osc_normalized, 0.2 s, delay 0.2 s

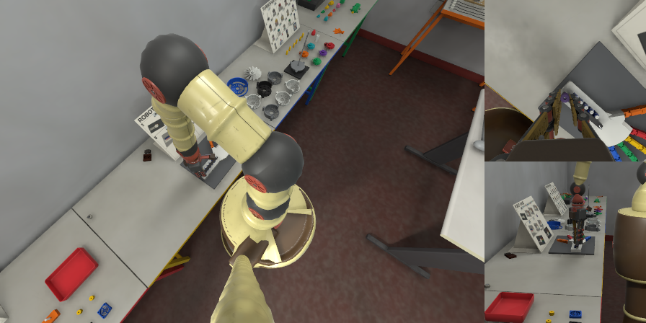R 392 19 75, 0 0 -100, 76 -65 0, 18. Camera 14 146 971, 26 -31 -91, -77 -64 0

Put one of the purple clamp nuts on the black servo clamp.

[0.004, 0.004, 0.000, -0.004, 0.004, -0.164, 0.99]
